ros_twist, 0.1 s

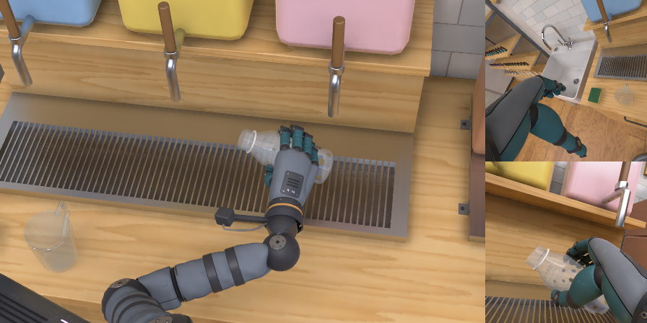R 366 -571 123, 76 -35 -55, 23 -64 73, 58, tips 16 12 125, 21 84 126, 4 84 125, -12 84 122, -27 87 109. L 381 -36 461, 0 0 -100, -100 0 0, 96, tips 15 12 123, 21 -106 124, 4 -106 125, -13 -107 122, -28 -104 102. Camera -339 -81 1257, 51 -30 -80, -57 -82 -5

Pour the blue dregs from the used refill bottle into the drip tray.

right_twist: {linear: {x: -0.002, y: -0.007, z: -0.024}, angular: {x: -0.45, y: 0.43, z: 0.00}}
right_gripper: {position: 0.043}
right_thumb: {thumb_x: 0.000, thumb_y: 0.000, thumb_z: 0.000}
right_index: {index_x: 0.000, index_y: 0.000, index_z: 0.000}
right_middle: {middle_x: 0.000, middle_y: 0.000, middle_z: 0.000}
right_ring: {ring_x: 0.000, ring_y: 0.000, ring_z: 0.000}
right_little: {little_x: 0.000, little_y: 0.000, little_z: 0.000}
left_twist: {linear: {x: 0.000, y: 0.000, z: 0.000}, angular: {x: 0.00, y: 0.00, z: 0.00}}
left_gripper: {position: 0.096}
left_thumb: {thumb_x: 0.000, thumb_y: 0.000, thumb_z: 0.000}
left_index: {index_x: 0.000, index_y: 0.000, index_z: 0.000}
left_middle: {middle_x: 0.000, middle_y: 0.000, middle_z: 0.000}
left_ring: {ring_x: 0.000, ring_y: 0.000, ring_z: 0.000}
left_little: {little_x: 0.000, little_y: 0.000, little_z: 0.000}
